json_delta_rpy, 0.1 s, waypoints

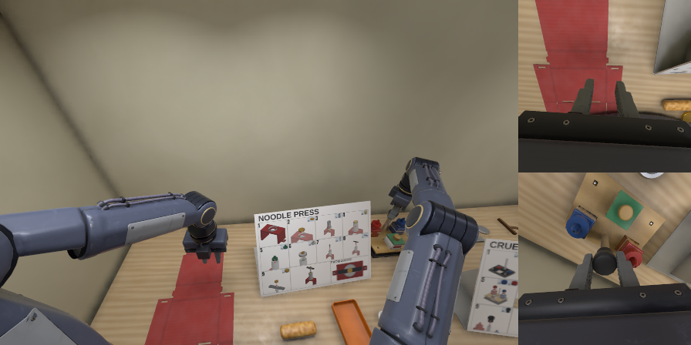R 563 -557 157, 0 0 -100, -66 75 0, 32. L 362 140 191, 0 0 -100, 0 -100 0, 30. Base. Camera 60 -2 743, 80 -1 -60, -1 -100 0

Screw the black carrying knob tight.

{"right": {"position": {"x": 0.8, "y": 1.1, "z": -1.3}, "rotation": {"roll": 0.0, "pitch": 0.0, "yaw": -14.8}, "grip": 0.00}, "left": {"position": {"x": -0.8, "y": 0.4, "z": 0.3}, "rotation": {"roll": -0.1, "pitch": -0.3, "yaw": 0.0}}, "base": {"forward": 0.5, "left": -0.1, "turn_left": 0.0}}
